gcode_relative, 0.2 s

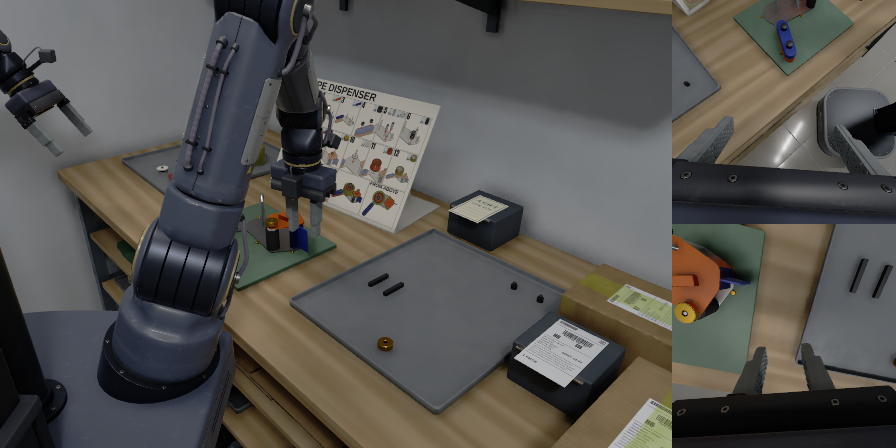R 361 -324 123, 0 0 -100, -49 -87 0, 37. L 538 172 225, -2 -57 -82, -100 4 0, 110. Base. Camera -522 -411 607, 88 3 -47, 3 -100 0

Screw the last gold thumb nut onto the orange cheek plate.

T1 G91 G1 X-23.7 Y-18.9 Z-2.1 A0.1 B-0.1 C11.5 S37.4
T2 G91 G1 X-0.2 Y-0.3 Z0.1
